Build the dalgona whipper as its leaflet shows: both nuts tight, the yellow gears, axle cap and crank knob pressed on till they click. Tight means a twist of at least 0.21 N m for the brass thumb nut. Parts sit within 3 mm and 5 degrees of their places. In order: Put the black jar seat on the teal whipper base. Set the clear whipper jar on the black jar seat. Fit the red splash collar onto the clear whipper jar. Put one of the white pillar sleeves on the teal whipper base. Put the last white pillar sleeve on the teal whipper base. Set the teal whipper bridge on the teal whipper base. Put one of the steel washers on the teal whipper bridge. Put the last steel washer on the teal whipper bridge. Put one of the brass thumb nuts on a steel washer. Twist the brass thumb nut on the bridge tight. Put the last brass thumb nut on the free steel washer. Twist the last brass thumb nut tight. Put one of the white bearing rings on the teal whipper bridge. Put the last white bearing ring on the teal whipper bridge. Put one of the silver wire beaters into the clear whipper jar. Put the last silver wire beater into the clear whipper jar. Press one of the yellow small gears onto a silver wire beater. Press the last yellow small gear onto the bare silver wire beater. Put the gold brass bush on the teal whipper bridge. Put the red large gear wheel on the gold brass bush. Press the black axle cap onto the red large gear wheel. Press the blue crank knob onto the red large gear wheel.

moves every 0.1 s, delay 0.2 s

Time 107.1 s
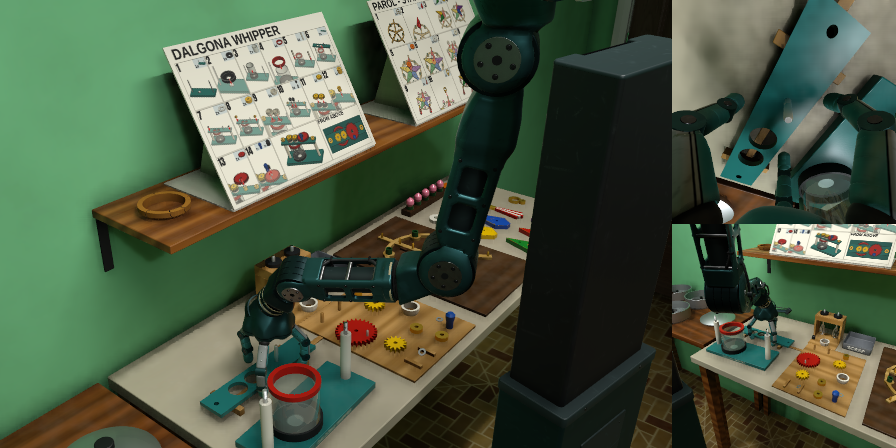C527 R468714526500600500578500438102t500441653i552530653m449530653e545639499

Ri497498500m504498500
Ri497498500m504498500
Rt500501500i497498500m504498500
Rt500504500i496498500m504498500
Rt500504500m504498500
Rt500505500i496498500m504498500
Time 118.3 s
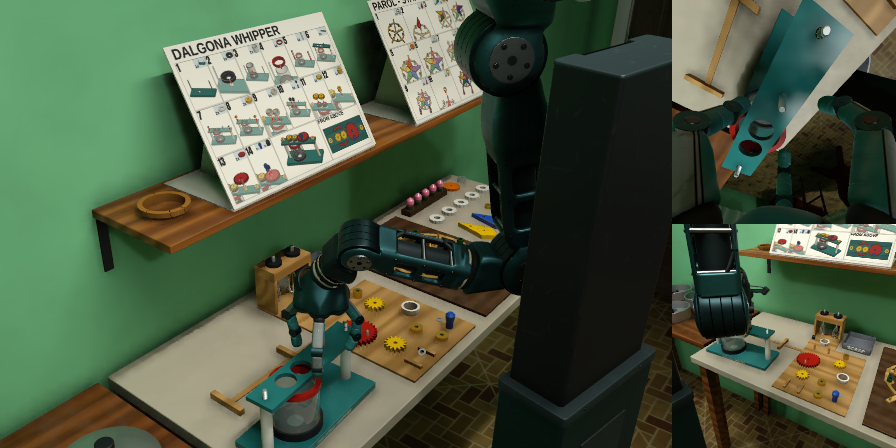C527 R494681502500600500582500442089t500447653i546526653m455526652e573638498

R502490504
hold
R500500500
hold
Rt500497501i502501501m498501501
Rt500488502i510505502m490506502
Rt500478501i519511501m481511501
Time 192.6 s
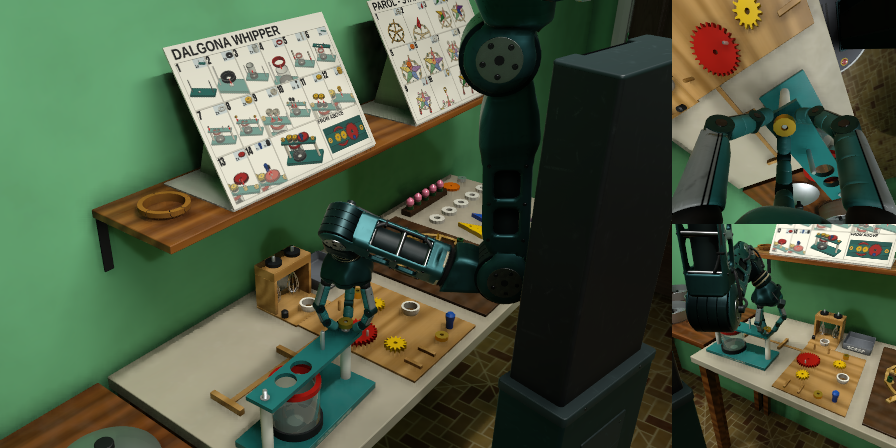C527 R505685524500600500486500401032t500476652i521512652m479512653e566639494

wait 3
R500500500500498500500
R500500500500490500500
R500500500500481500500
R500500501500477500500
R500500500500477500500
R500499500500477501500
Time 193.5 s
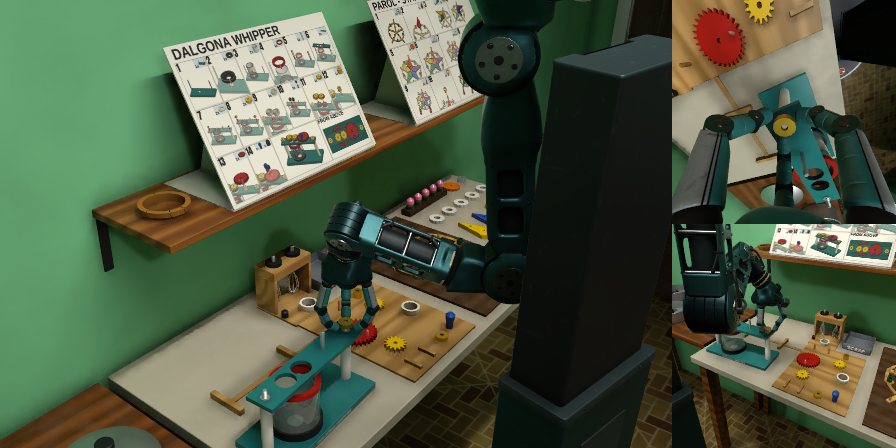C527 R505685525501600500510499400032t500476652i521512652m479512653e570638493

R500500500500479501500
R500500501500488501500
R500500500500496500500
hold
hold
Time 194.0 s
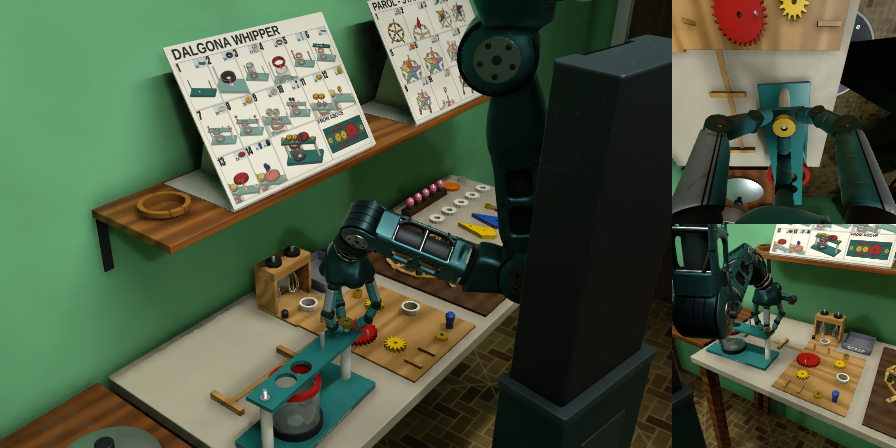C527 R505685525500600500538499407032t500476652i521512652m479512653e574637491

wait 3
Rt500503500i498499500m504498500
Rt500505500i496498500m505497500
Rt500505500m505497500
Rt500505500i496498500m501500499
Rt500501500i496498500
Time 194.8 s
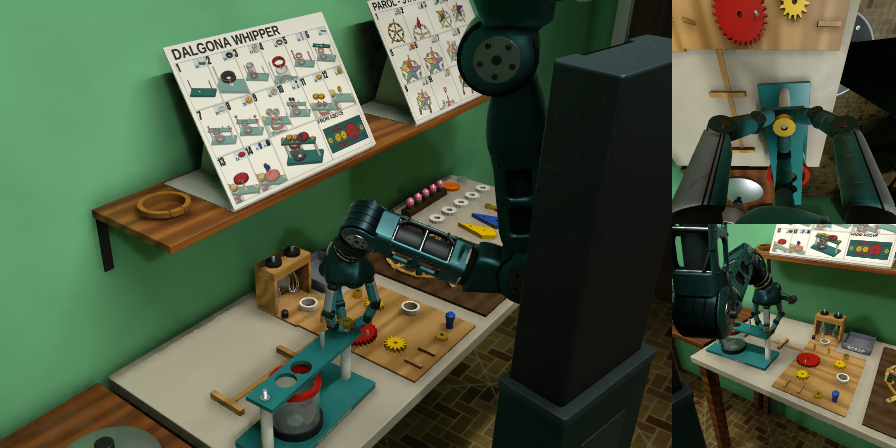C527 R504685524500600500538500407025t500480653i518510652m481511653e574638492

Rt500499500i498499500
Rt500504498i496498498m507496498
Rt500506498i495497497m509495497
Rt500505499i497498498m507496498
Rt500504498m507496497
Rt500505498i496497498m508496497
hold
Ri495497498
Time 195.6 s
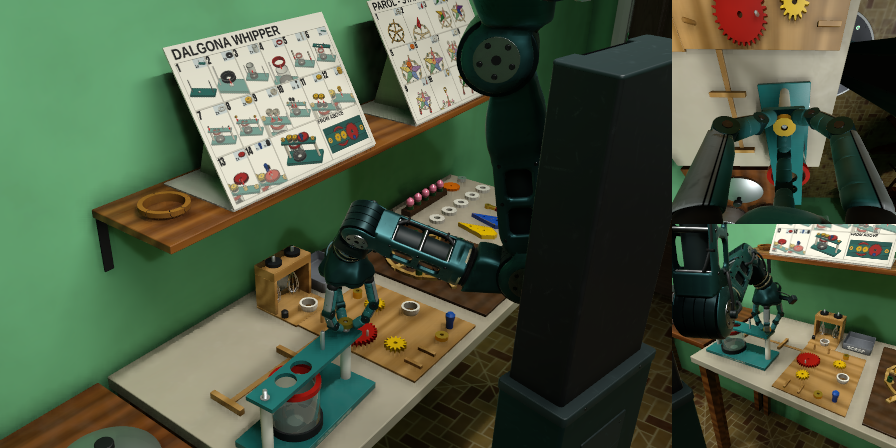C527 R504685525500600500538500407023t500481653i516509652m482511653e574638492

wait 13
R500500500500502500500
R500500500500511500500
R500500500500519500500
R500500500500523500500
R500500501500523500500
R500500501500523500500
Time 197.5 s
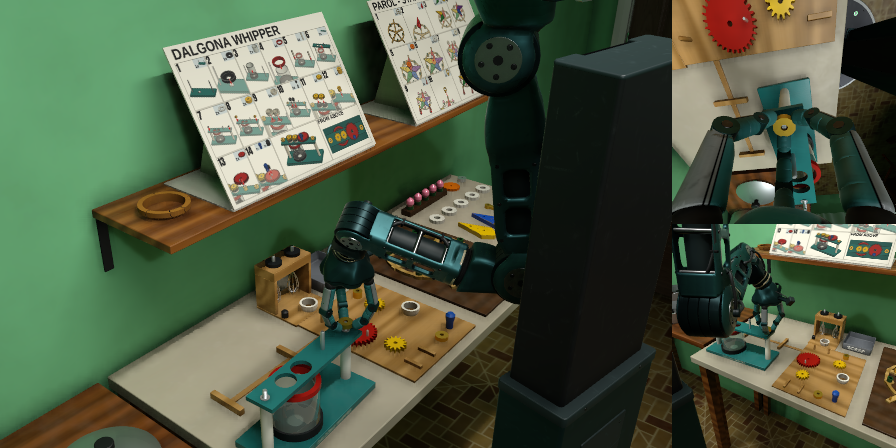C527 R505685524500600500515500401023t500481653i516509652m482511653e571638493

R500500500500521500500
R499500501500513500500t500505498i494496497m510495496
R499500501i494497497m509495496
hold
Ri493496497
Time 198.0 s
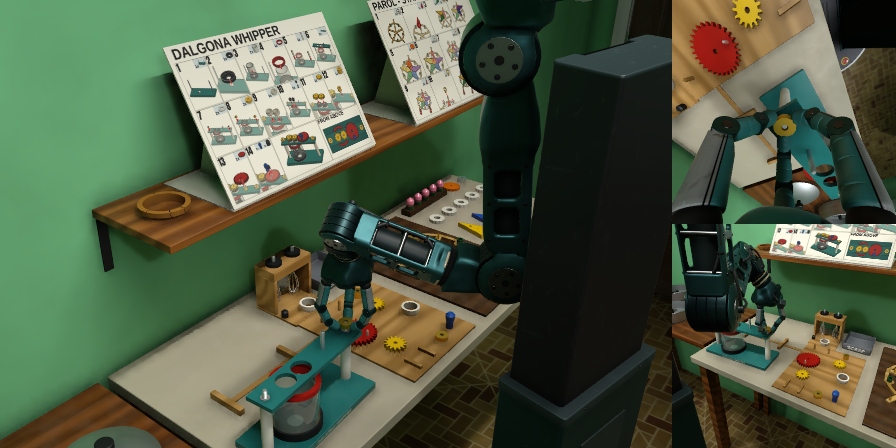C527 R505685524500600500486500401022t500482652i517510652m482510653e566639494

R500500500500500500500t500504498i495497497m507496497
Rt500501499i498499499m502499499
Rt500499500i501500500m499500500
Rt500499500i501501500m499501500
Rt500498500i502501500m498501500
Rt500497500i502501500m498501500
Rt500497500i503502500m497502500
Rt500497500i502501500m499501500
Rm500500499
hold
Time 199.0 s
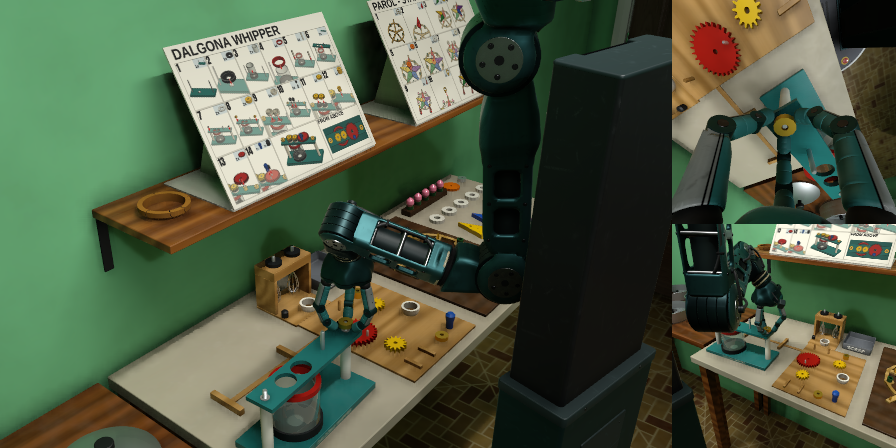C527 R505685524500600500486500401032t500476653i520512652m478513653e566639494

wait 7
R500500500500498500500
R500500500500489500500
R500500500500481500500
R500500501500478500500
R500500501500477500500
R500500500500477500500
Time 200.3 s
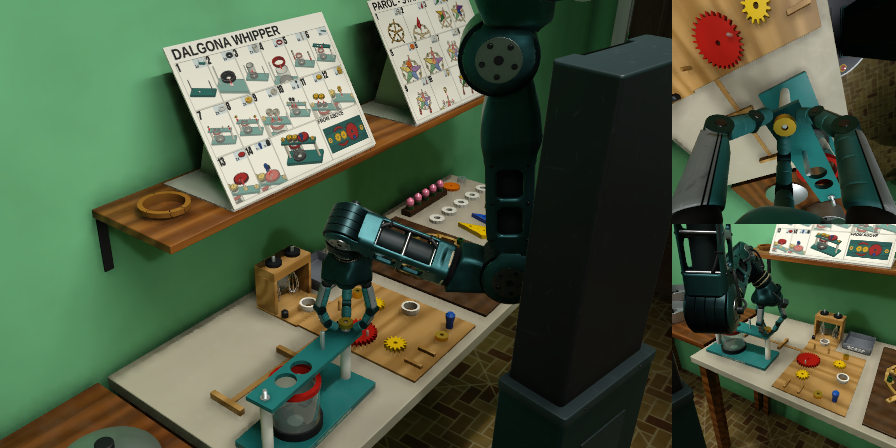C527 R505685524500600499505499400032t500476653i521512652m479512652e570638493

R500500500500479500500
R500499500500488501500
R501500500500496501500
hold
hold
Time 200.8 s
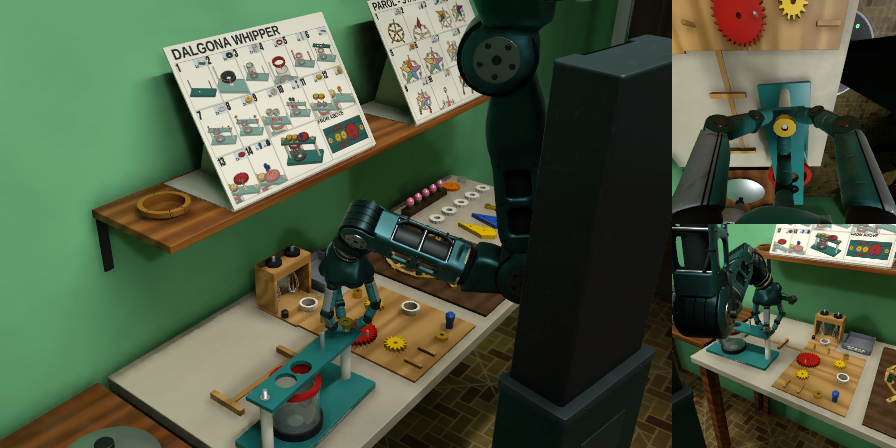C527 R505685525500600499537499407032t500476653i521512652m479512652e574637491

R499500500
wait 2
Rt500501500
Rt500505500i496498500m504498500
hold
Rt500505500i496498500m504498500
Rt500505500i498499500m499500500
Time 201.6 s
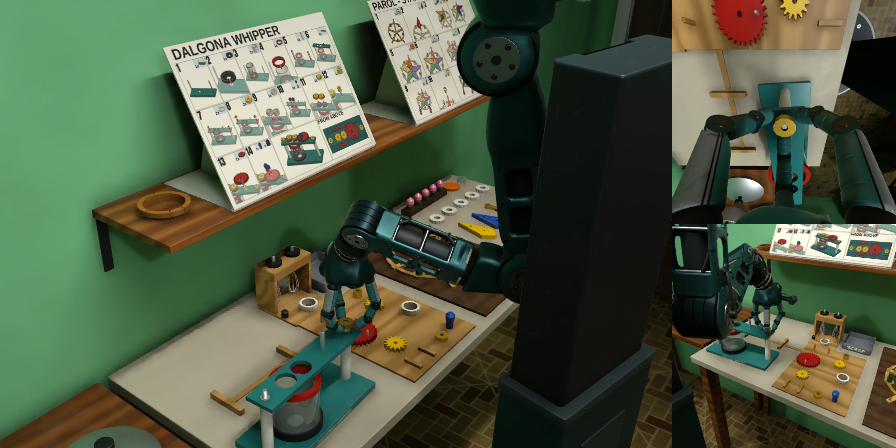C527 R504685525500600499537500407028t500479653i519511652m480512652e574637491

Rt500505500i501500500
Rt500502498i496498498m504498498
Rt500505497i492495496m509495496
Rt500504497i493496497m508495497
hold
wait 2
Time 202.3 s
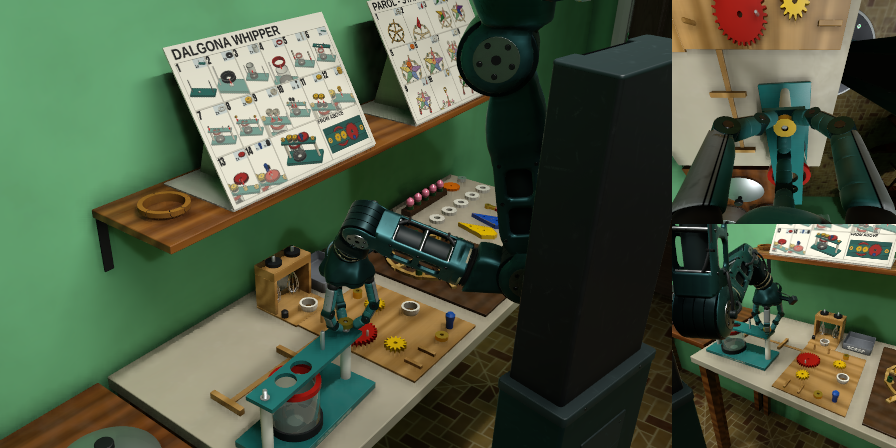C527 R504685525500600499537500407023t500483652i517510652m481511652e574637491

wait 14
R500499500500502500500
R500500500500511500500
R500500500500519500500
R500500500500522500500
R500500500500523500500
R500499500500524500500
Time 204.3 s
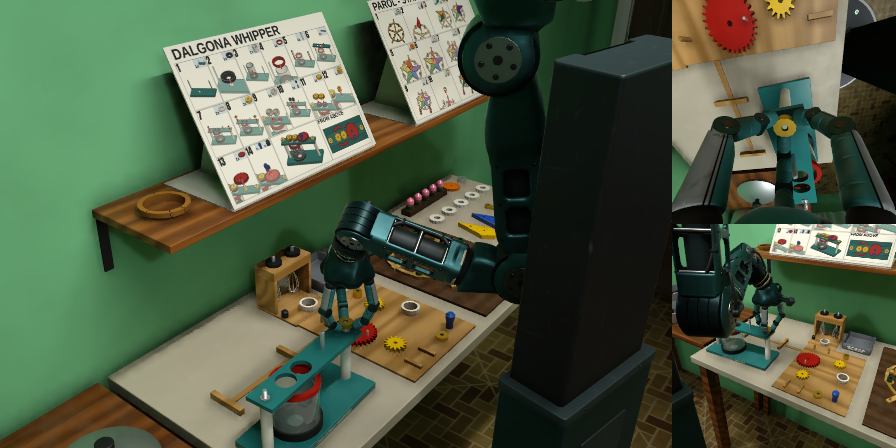C527 R505685525499600499515500401023t500483652i517510652m481511652e571638493

R500500500500521499500t500505498i492495496m509495496
R500500500500512499500
R500499500500504500500
Rm509495496
hold
